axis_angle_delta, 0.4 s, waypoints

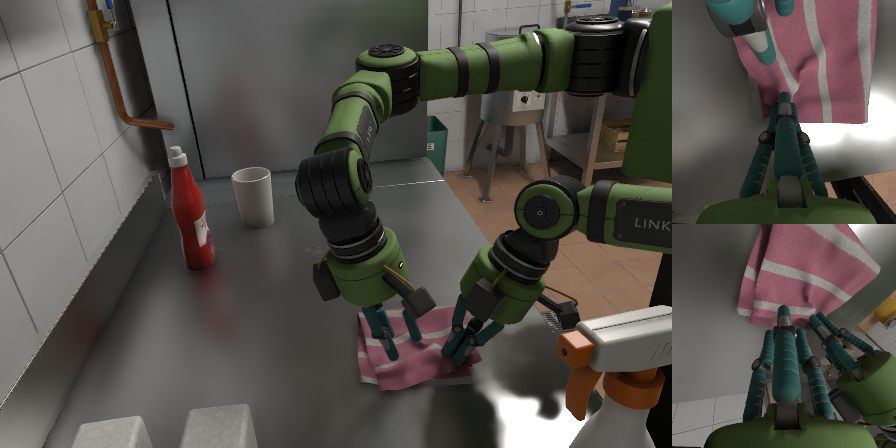R 485 -278 56, -22 18 -96, -96 -23 17, 30. L 430 -226 21, 21 -35 -91, -51 -83 21, 6. Camera 888 3 476, -65 -60 -46, -65 76 -7

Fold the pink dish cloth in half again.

right position: 0.3 -0.9 -0.1; rotation: 0.12 -0.80 0.59 3.2
left position: 0.0 0.0 -0.3; rotation: 1.00 -0.01 -0.05 0.3; gripper: 0.7
